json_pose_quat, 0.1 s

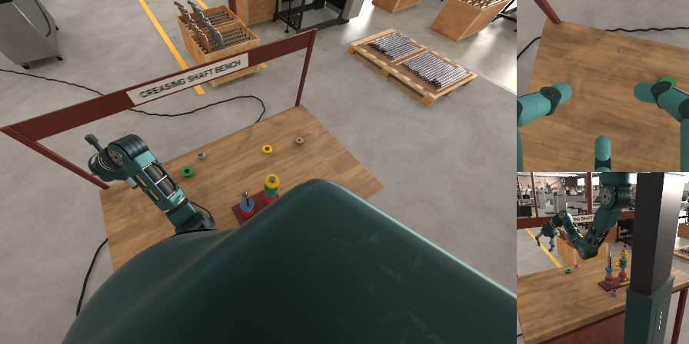R 619 -8 264, 43 -1 -90, -55 -79 -25, 72, tips 0 -45 152, 38 22 153, -39 22 153. Base. Camera 72 -51 827, 31 -38 -87, -78 -63 0
{"arm": {"position": [0.619, -0.008, 0.264], "rotation": [0.064, -0.924, 0.314, -0.208], "gripper": 0.072, "thumb": [0.000, -0.045, 0.152], "index": [0.038, 0.022, 0.153], "middle": [-0.039, 0.022, 0.153]}, "base": [0.000, 0.000, 0.000]}

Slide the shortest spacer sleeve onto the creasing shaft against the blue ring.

{"arm": {"position": [0.619, -0.008, 0.237], "thumb": [0.000, -0.044, 0.152], "index": [0.039, 0.022, 0.153], "middle": [-0.038, 0.022, 0.152]}}
